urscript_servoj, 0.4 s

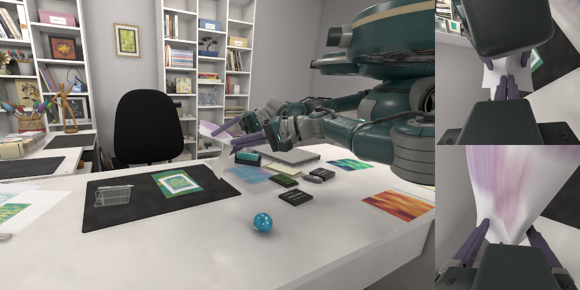R joints 73 1 -74 65 -136 37 -59, 527 141 174, 64 62 -46, -38 -27 -88, 68. L joints 65 59 -77 128 10 -61 6, 473 166 189, 92 -14 -35, -38 -27 -89, 2. Torso joints 457. Camera 332 750 348, 31 -91 -27, -94 -33 3
servoj([1.2808, 0.0243, -1.2984, 1.1398, -2.3680, 0.6515, -1.0226]) # right
rq_move(38) # right
servoj([1.1404, 1.0384, -1.3426, 2.2336, 0.1675, -1.0614, 0.0965]) # left
rq_move(250) # left
set_torso([0.457])

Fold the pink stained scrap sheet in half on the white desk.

rq_move(70) # right
servoj([1.1411, 1.0389, -1.3428, 2.2336, 0.1690, -1.0607, 0.0949]) # left
rq_move(255) # left
